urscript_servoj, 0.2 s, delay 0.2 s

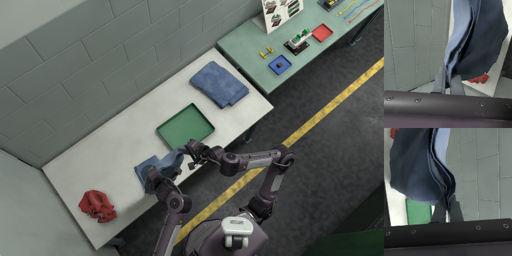R joints 155 37 -98 98 -75 25 65, 497 -81 813, 67 31 -67, 71 1 71, 7. L joints 165 23 -112 89 -78 32 65, 498 85 820, 67 -8 -74, -74 0 -67, 7. Torso joints 933. Base. Camera 140 170 2206, 27 -24 -93, -63 -77 1
servoj([2.7072, 0.6459, -1.7183, 1.7056, -1.3013, 0.4303, 1.1309]) # right
rq_move(240) # right
servoj([2.8877, 0.3989, -1.9548, 1.5601, -1.3579, 0.5655, 1.1333]) # left
rq_move(238) # left
set_torso([0.933])
set_base([0.000, 0.000, 0.0000])

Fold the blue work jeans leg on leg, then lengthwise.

servoj([2.7081, 0.6453, -1.7184, 1.7048, -1.3028, 0.4313, 1.1307]) # right
rq_move(243) # right
servoj([2.8891, 0.3997, -1.9541, 1.5590, -1.3588, 0.5669, 1.1327]) # left
rq_move(243) # left
